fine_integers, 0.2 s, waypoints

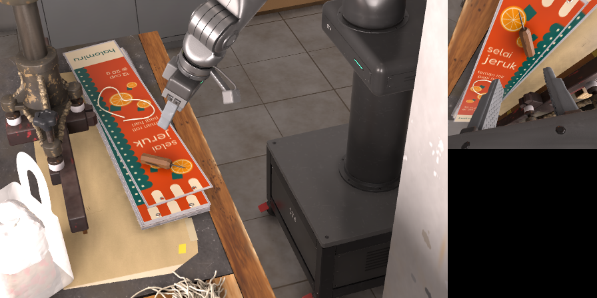R 631 334 146, 36 -23 -90, 62 79 4, 55. Camera 827 1472 996, -19 -75 -63, -96 28 -4
63149,33399,14597,8944,25570,-1404,5522

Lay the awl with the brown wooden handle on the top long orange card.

done
